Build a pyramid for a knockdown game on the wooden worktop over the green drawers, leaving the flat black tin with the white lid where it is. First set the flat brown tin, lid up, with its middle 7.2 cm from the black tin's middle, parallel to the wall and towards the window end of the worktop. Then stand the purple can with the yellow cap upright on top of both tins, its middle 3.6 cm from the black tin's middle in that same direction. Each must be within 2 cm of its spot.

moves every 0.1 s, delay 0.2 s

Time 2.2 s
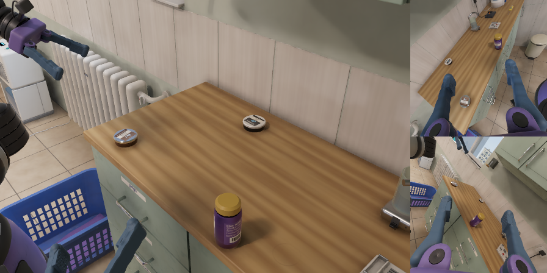C534 R462598333506507600591459497100e428659243 L425589450585550481476504403100e330624478

hold
L501505504500501500500e506507503
L502513511500502501500e512520507
L503522520501504502500e517529507
L504529527502505504500e510530501
L505535530502507505500e505524495
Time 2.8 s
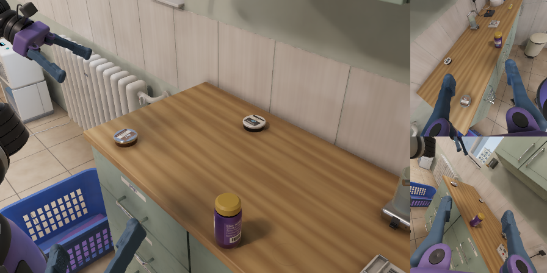C534 R462598333506507600591459497100e428659242 L425595455583551478472504404100e335632480

L505538532502508506500
L505539532503509506500
L504539531503510507500
L503540530503510507500
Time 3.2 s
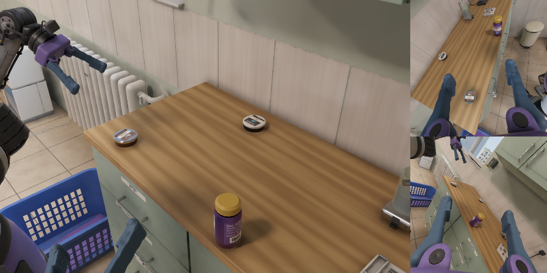C534 R462598333506507600591459497100e428659242 L428611468576558469460504409100e336641477

L503541529503510507500e504504501
L504542528503510507500e505504503
L504543527503510507500e506501505
L503542526503508506500e505500504
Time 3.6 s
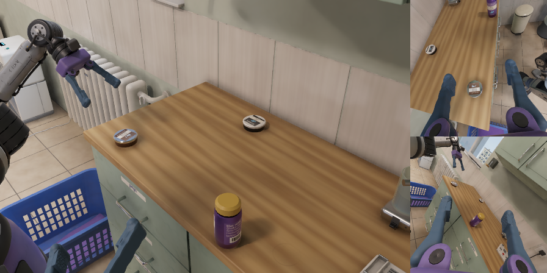C534 R462598333506507600591459497100e428659242 L430629481564566460445503417100e338643478

L503541524503507505500e505499504
L502537520502506504500e504499504
L502529515502504503500e503500503
L501520510502502502500e503500502
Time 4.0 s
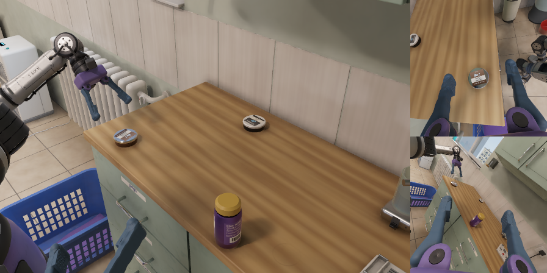C534 R462598333506507600591459497100e428659242 L431647491554571455435500424100e340644480

L500512506501501502500e502500501
L500507503
L501504502
hold
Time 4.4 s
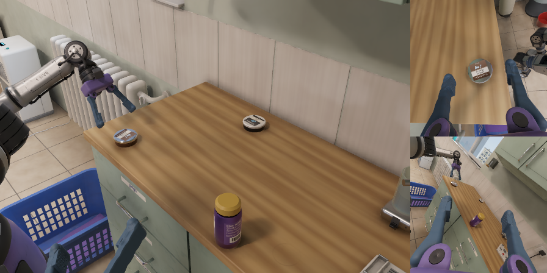C534 R462598333506507600591459497100e428659242 L431653494551573454433500426100e341644480

hold
L500502499
L504510497
L508519495500501500500
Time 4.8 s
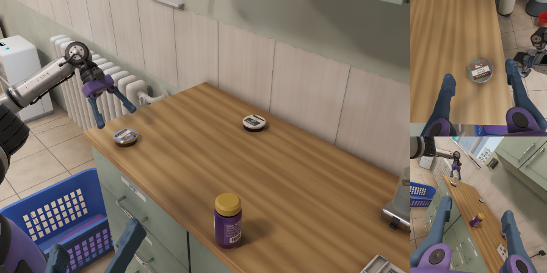C534 R462598333506507600591459497100e428659242 L431654495551573454433500426100e341644480

L510524494
L509524494e501509496
L505518496
L503512497
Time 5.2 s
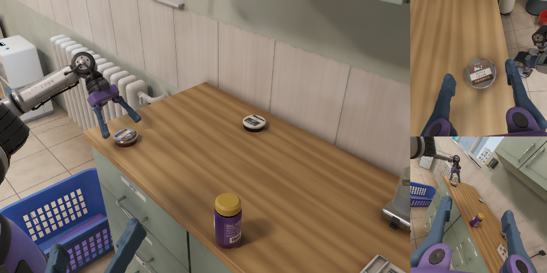C534 R462598333506507600591459497100e428659243 L435663492550573454433500426100e341646479

L502507499
L501503499
L500501500
hold
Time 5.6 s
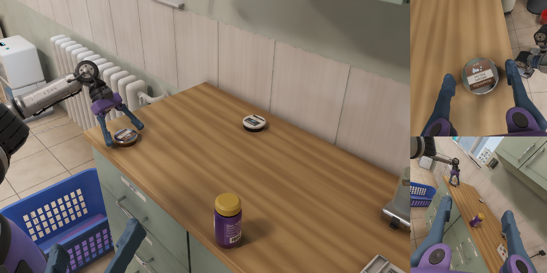C534 R462598333506507600591459497100e428659242 L436667491550573454433500426100e341647478

L500500500500500500460
L500500500500500500460
L500500500500500500460
L500500500500500500472
hold
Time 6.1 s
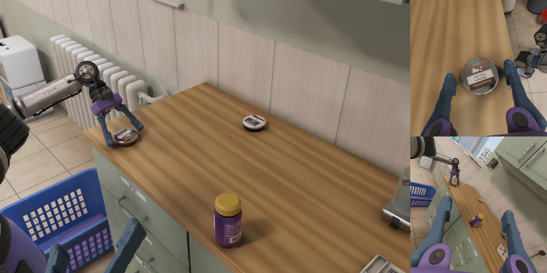C534 R462598333506507600591459497100e428659243 L436667491550573454433500426073e341647478

hold
L500499500
L501490500
L502481500
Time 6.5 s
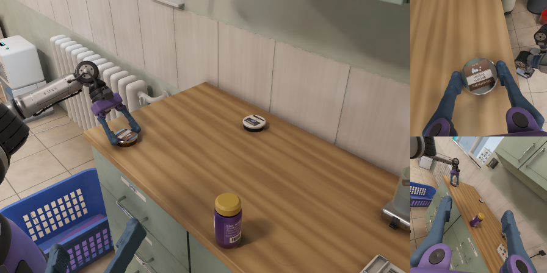C534 R462598333506507600591459497100e428659243 L436667491550573454433500426069e341647478

L503480501e505496506
L504483502e505499505
L503490501
hold
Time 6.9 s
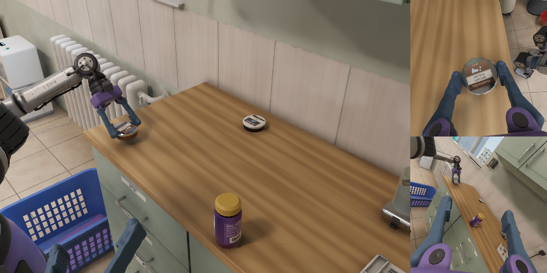C534 R462598333506507600591459497100e428659243 L437659492550573454433500426069e343645481

hold
hold
L511500505500499500500
L524500510500498500500
L537500515500496500500e525492519
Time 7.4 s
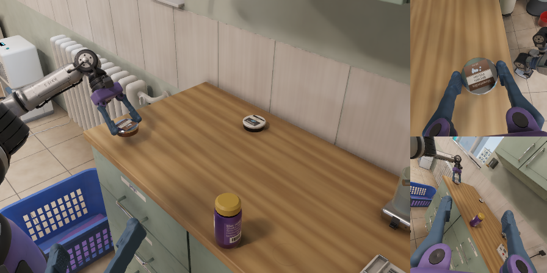C534 R462598333506507600591459497100e428659242 L438658492550573454433500426069e345645482

L545500518501494499500e532491521
L549499520501493499500e535488521
L551499521501492500500e536485520
L551500521501491500500e536483518
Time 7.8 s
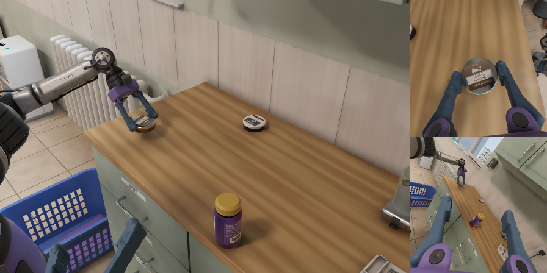C534 R462598333506507600591459497100e428659242 L455659499553573457437500422069e358640491

L551500521500491499500e537481516
L551499521500491499500e538477514
L551499521501491499500e538476511
L551500521501491499500e540470509
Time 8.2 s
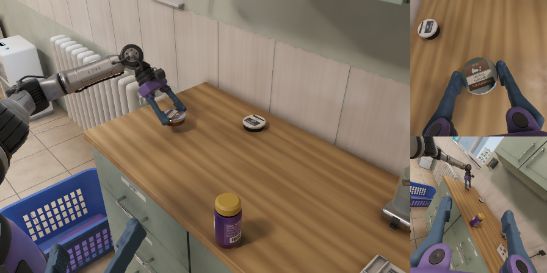C534 R462598333506507600591459497100e428659242 L478659508558573463447499415069e375631499

L551499522501491499500e544462507
L550499522501491500500e548460502
L549500520501492500500e552465497
Re501500501 L543500517501494499500e549477492
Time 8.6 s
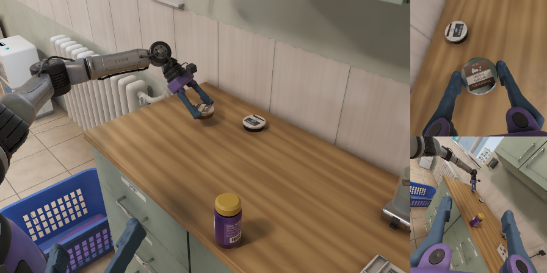C534 R462598333507507600591459497100e428659242 L500658517562573471458500409069e395615501

L534501514501496499500
L522501509
L514499506500498500500
L508499503
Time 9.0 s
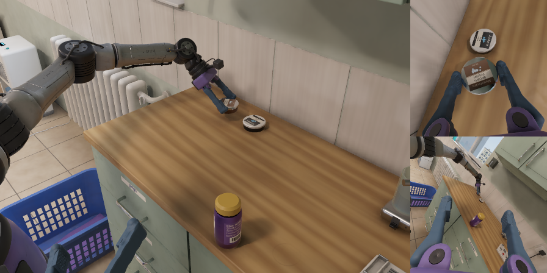C534 R462598333506507600591459497100e428659243 L517659524564573476465500406069e413608498

L504500501
L501500501
hold
L500500500
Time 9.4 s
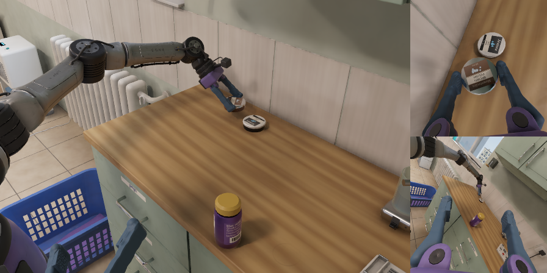C534 R462598333506507600591459497100e428659243 L520658525564573477466500406069e416608496

hold
L500501500
L503507497
L505513494500501499500
L505516494
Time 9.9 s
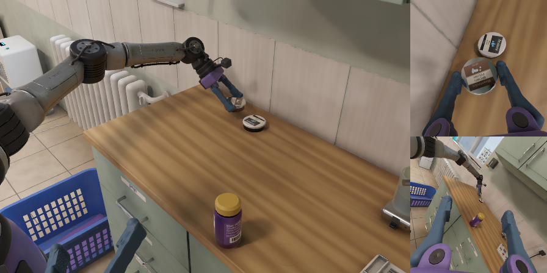C534 R462598333506507600591459497100e428659243 L520660525564573477466500406069e417608496

L503515497
L501511499
L500507500
L500504500
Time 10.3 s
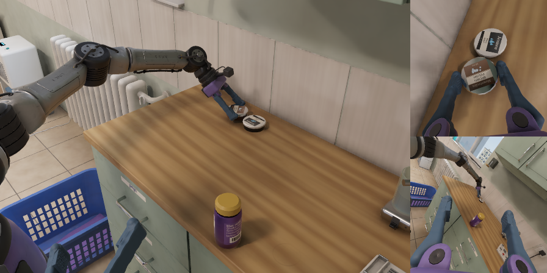C534 R462598333506507600591459497100e428659243 L522666523565573476465500406069e419610496

L500503500500500500519
hold
hold
hold
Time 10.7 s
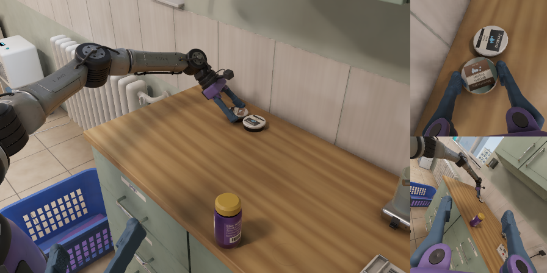C534 R462598333506507600591459497100e428659243 L522667523565573476465500406072e419610495

hold
hold
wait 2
L497489501
L494477499
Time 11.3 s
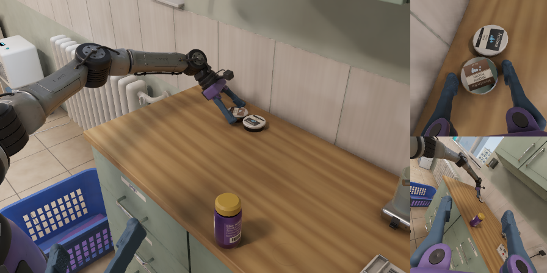C534 R462598333506507600591459497100e428659243 L522668523565573476465500406088e419610495

L491469489
L490468477500501500512
L490477463499503500500
L490487453499504500500
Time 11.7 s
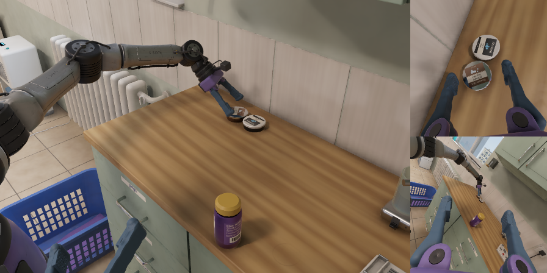C534 R462598333506507600591459497100e428659243 L518656518565573476465501406088e410608499

L490492449499505499500
L491492448499506499500
L491492448499506499500
L491492447499507499500
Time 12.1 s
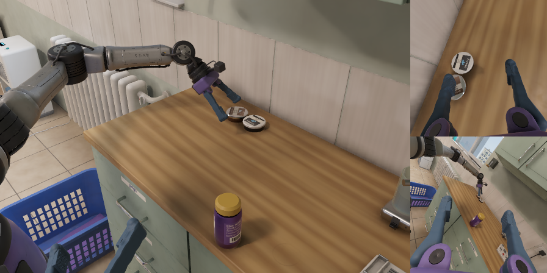C534 R462598333506507600591459497100e428659243 L514650494563572471458501409100e400612501

L490493448498507500500
L490493448498507500500
L490492448499507499500
L490492448499507499500
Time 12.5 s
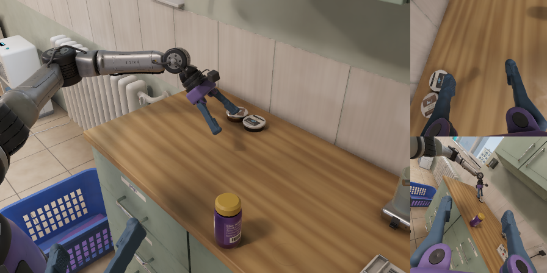C534 R462598333506507600591459497100e428659243 L510647474561571465450500413100e396614501

L491492448498508499500
L491492448499508499500
L490492448499507499500
L490492448499507499500
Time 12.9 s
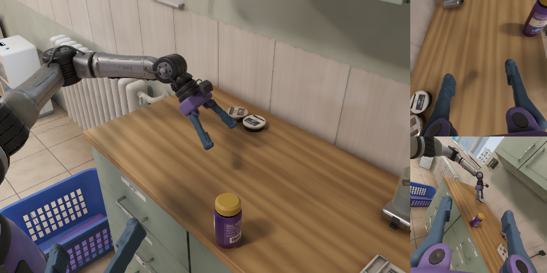C534 R462598333506507600591459497100e428659243 L506644451558569457441500419100e398612501

L490492448499506499500
L490493448499506499500e518488495
L491492449499505499500e520485495
L491492451499505499500e521484494
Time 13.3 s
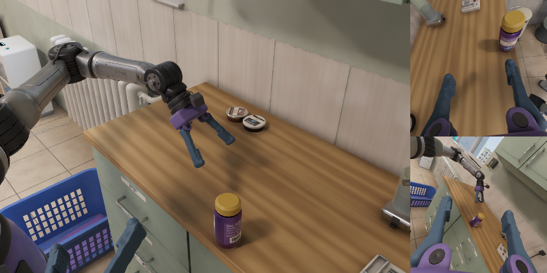C534 R462598333506507600591459497100e428659243 L501640428555568452434500425100e405609500

L492494459499504500500
L494495469499503500500
L496496479
L497498487
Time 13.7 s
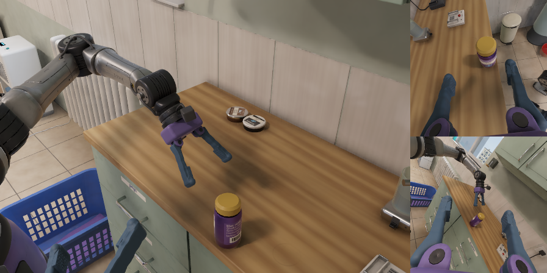C534 R462598333506507600591459497100e428659243 L498637410553567448430500429100e414603497

L498499493
L499499496
hold
hold
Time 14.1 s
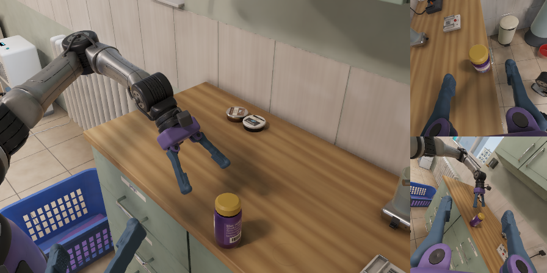C534 R462598333506507600591459497100e428659243 L497637406553567447430500429100e416601496

hold
L505509495500501500500
L510520489
L516529483
L519532479500500499500
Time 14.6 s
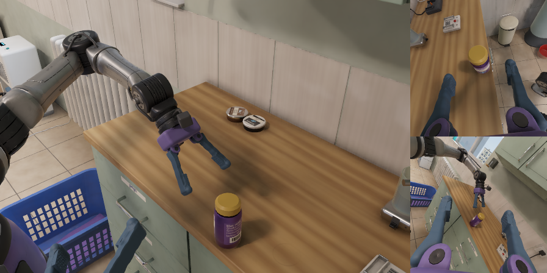C534 R462598333506507600591459497100e428659243 L498639404552567447429500430100e419601494

L518528480e529496484
L515521484e523495486
L510513489e515499491
L507508493
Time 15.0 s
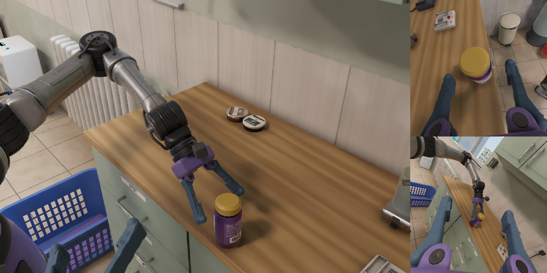C534 R462598333506507600591459497100e428659243 L506652396552567447429500430100e432599488

L504505497
L502503498
hold
hold
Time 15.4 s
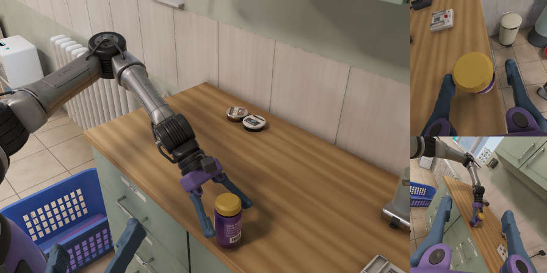C534 R462598333506507600591459497100e428659243 L508655393553567447429500430100e435600486

hold
L500500500500501500460
L500500500500501500460
L500500500500500500460
L500500500500500500460
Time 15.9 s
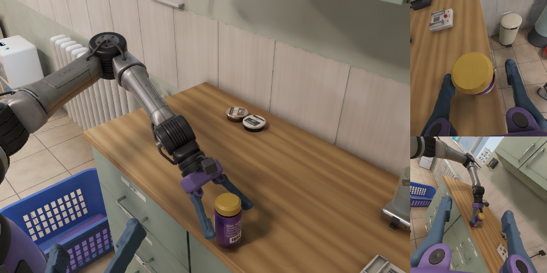C534 R462598333506507600591459497100e428659243 L508656393552566447428500430099e435600486

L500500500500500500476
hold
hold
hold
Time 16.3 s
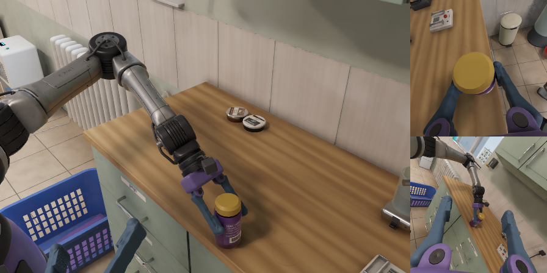C534 R462598333506507600591459497100e428659243 L509656393552566447428500430055e435600486

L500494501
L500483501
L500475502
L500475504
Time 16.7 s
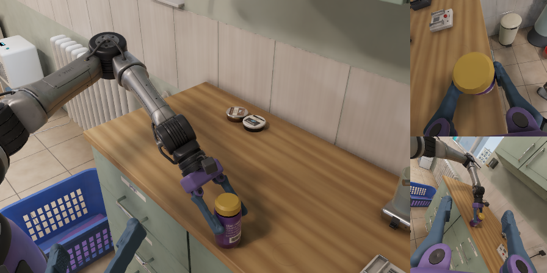C534 R462598333506507600591459497100e428659243 L509654393552566447429500430055e434599486

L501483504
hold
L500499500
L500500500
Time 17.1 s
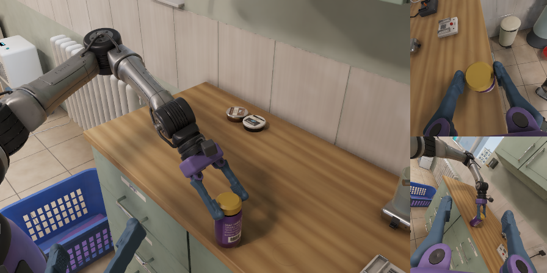C534 R462598333506507600591459497100e428659243 L509645394552566447428500430058e432597487

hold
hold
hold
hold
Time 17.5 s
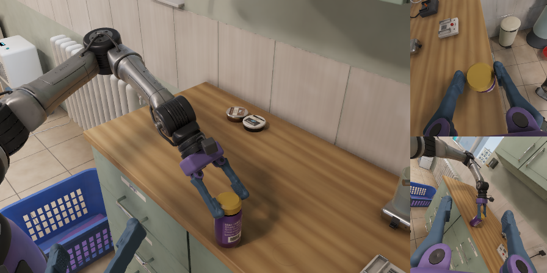C534 R462598333506507600591459497100e428659243 L509645394552566447428500430059e432597487

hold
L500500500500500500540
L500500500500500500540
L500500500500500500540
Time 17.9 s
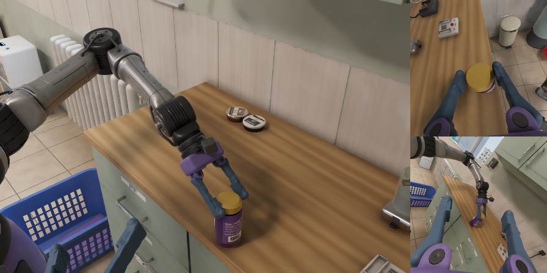C534 R462598333506507600591459497100e428659243 L509645394552566447428500430055e432597487

L500500500500500500533
hold
hold
hold
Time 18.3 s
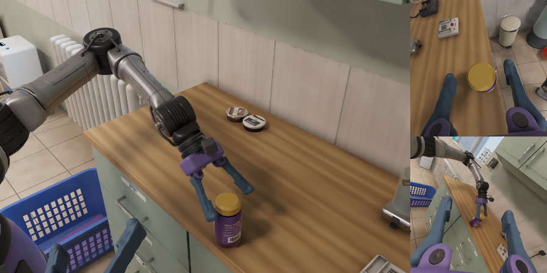C534 R462598333506507600591459497100e428659243 L509645394552566447428500430095e432597487

hold
L500504500
L500513499e502500499
L500519499
L501519499500500500500
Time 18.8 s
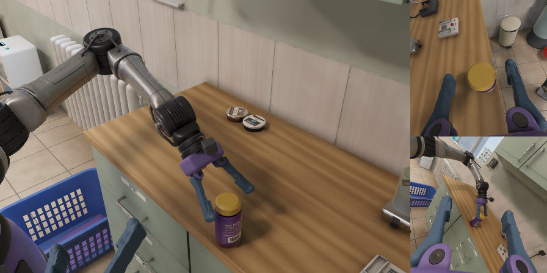C534 R462598333506507600591459497100e428659243 L509646394552566447429500430100e432597487

L500516500
L500510500
L500507500
L500504499
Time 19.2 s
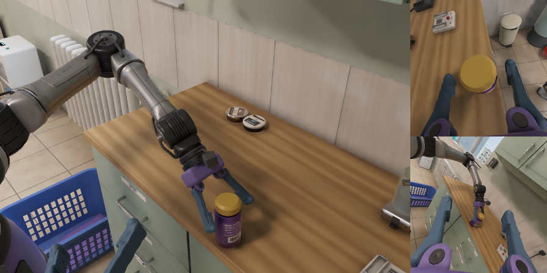C534 R462598333506507600591459497100e428659243 L509654394552567447429500430100e434599486

L500502499
L500501500
hold
L500500500500500500460
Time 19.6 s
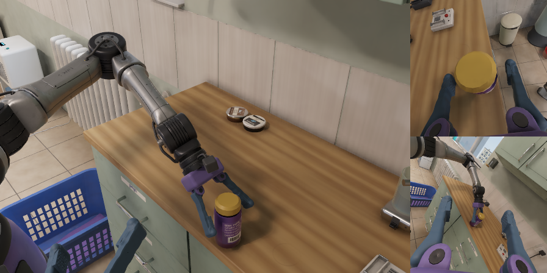C534 R462598333506507600591459497100e428659243 L509656394552566447429500430100e434600486

L500500500500500500460
L500500500500500500460
hold
L500500500500500500460
L500500500500500500483
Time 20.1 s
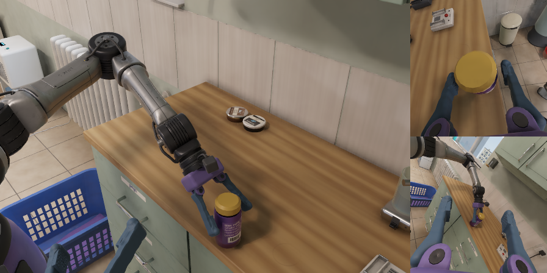C534 R462598333506507600591459497100e428659243 L509656394552566447429500430060e434600486

hold
hold
L500495500
L500484501
L500475502
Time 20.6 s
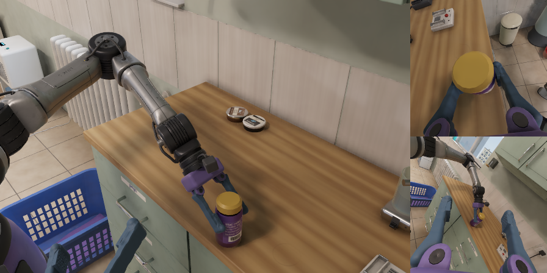C534 R462598333506507600591459497100e428659243 L509656394552567447429500430054e434600486

L500475504
L500482504e495492501
L501490502
hold
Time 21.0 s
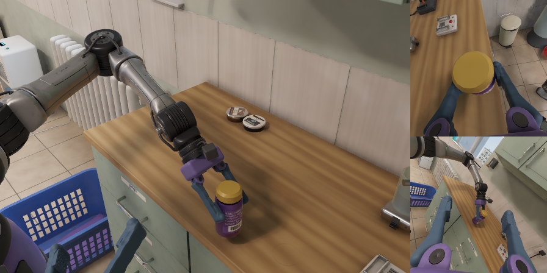C534 R462598333506507600591459497100e428659243 L509646395552566447429500430054e432597487

hold
hold
L502500512500498500500
L504500525500496500500
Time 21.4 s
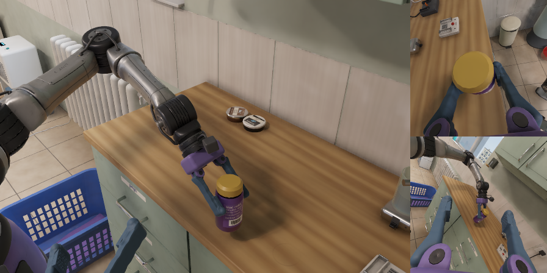C534 R462598333506507600591459497100e428659243 L509645395552566447429500430054e431596487

L506500538500493500500
L508500546500490500500
L509499551500488500500
L509500553500487501500
